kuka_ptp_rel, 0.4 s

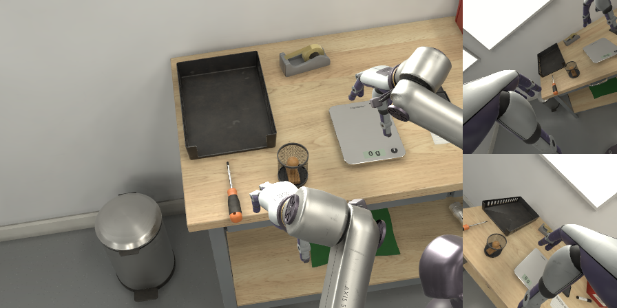R joints -9 -10 91 -40 70 33, 376 -428 319, 0 0 -100, 90 -44 0, 106, tips 17 -12 136, 28 115 137, 5 116 138, -11 33 94. L joints -68 14 75 -31 81 38, 319 -43 387, 0 0 -100, -90 44 0, 106, tips 17 12 136, 28 -115 137, 6 -116 138, -18 -116 134. Camera -35 423 1348, 45 -44 -78, -76 -64 -8

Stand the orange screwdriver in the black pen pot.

R: PTP_REL {A1 -1.77, A2 1.90, A3 0.55, A4 0.29, A5 -1.78, A6 0.10}
R: GRIP(88.6)
R: SET_thumb({thumb_x 0.1, thumb_y 11.9, thumb_z 1.1})
R: SET_index({index_x -1.1, index_y -12.2, index_z 0.7})
R: SET_middle({middle_x 0.0, middle_y -12.6, middle_z 0.0})
R: SET_ring({ring_x -0.1, ring_y -0.5, ring_z -1.3})
